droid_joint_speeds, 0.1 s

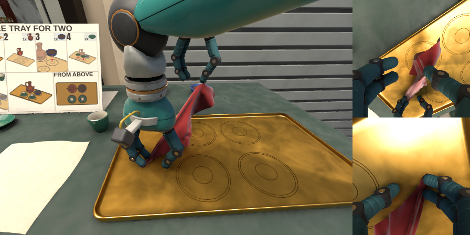R joints 95 10 -91 78 87 -71 -1, 390 117 21, 1 1 -100, 4 100 1, 32, tips 0 -25 146, 12 24 147, -12 24 147. L joints 98 31 -81 60 -84 85 -61, 570 67 150, 0 0 -100, -34 -94 0, 34, tips 0 25 146, 12 -26 146, -12 -26 146. Torso joints 481. Base. Head 14 32. Camera 195 22 257, 82 20 -53, 24 -97 0

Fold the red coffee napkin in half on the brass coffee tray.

[0.00, 0.00, 0.00, 0.00, 0.00, 0.00, 0.00, 0.69, 0.000, 0.000, 0.000, 0.000, 0.000, 0.000, 0.000, 0.000, 0.000, 0.01, -0.08, 0.02, -0.14, 0.00, 0.04, -0.70, 0.79, 0.000, 0.000, 0.000, 0.000, 0.000, 0.000, 0.000, 0.010, 0.000, 0.000, 0.000, 0.000, 0.00, 0.00, 0.00]
